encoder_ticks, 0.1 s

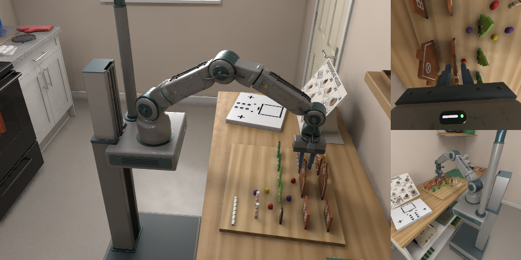R joints 18 50 5 68 -5 62 80, 677 -174 128, 0 0 -100, -100 6 0, 24. Torso joints 565. Base. Camera 395 -1271 984, -10 83 -55, 99 11 -1
2256,2615,2103,2824,1997,2755,2964,24,565,0,0,2048

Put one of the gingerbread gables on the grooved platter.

2256,2616,2103,2820,1997,2758,2963,19,565,0,0,2048
